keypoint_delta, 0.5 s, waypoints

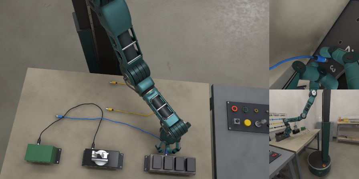R 193 1153 155, -4 89 -45, -7 -45 -89, 32, tips 0 30 106, 19 11 152, -19 11 152. Base. Camera 2020, 4 93 36, 100 -4 0

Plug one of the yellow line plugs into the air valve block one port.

R501486522499491476500488488t500500500i500500500m500500500 B500500500
